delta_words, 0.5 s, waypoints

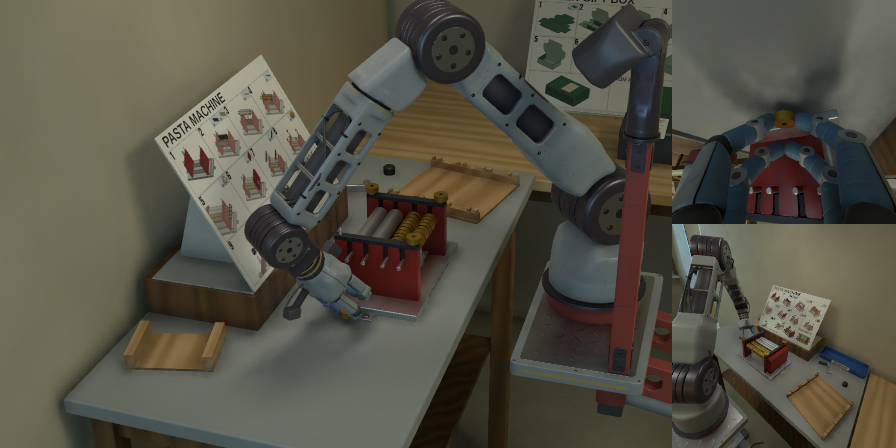R -16 943 1518, 43 77 47, -73 0 68, 18, tips 18 -16 146, 18 18 145, -18 7 145, -18 -7 145. Base. Camera 976, -2 46 89, 100 5 0

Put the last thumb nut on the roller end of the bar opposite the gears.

R left 5 down 1 near 34 close 14t500516493i500482493m500498499r500502499 B500500500
